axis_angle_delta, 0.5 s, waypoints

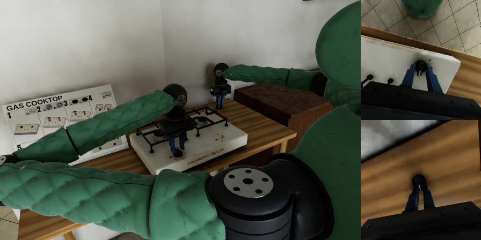R 957 -206 824, 0 0 -100, -3 -100 0, 12. L 548 208 903, 0 0 -100, -16 99 0, 28. Camera -139 432 1408, 83 -29 -47, -35 -93 -5

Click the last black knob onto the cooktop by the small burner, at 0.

right position: -0.1 0.0 0.0; gripper: 0.0
left position: -0.3 1.9 8.7; rotation: 0.68 0.68 0.26 0.1
